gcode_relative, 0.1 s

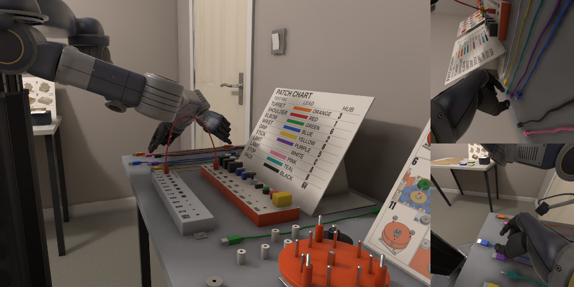R 272 183 54, -57 -15 -81, -26 96 0, 11, tips 15 29 124, 15 66 125, 7 43 74, -10 40 66, -21 39 59. L 532 276 58, 68 29 -67, -39 92 0, 11, tips 15 -28 124, 15 -65 125, 6 -43 74, -10 -40 66, -21 -39 59. Base. Camera 479 -902 316, 1 97 -22, 100 -1 0

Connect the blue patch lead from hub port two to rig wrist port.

T1 G91 G1 X-6.0 Y-2.0 Z-3.9 A-0.5 B0.5 C0.0 S10.9
T2 G91 G1 X1.2 Y0.0 Z-4.7 A0.5 B-1.0 C-0.5 S10.8
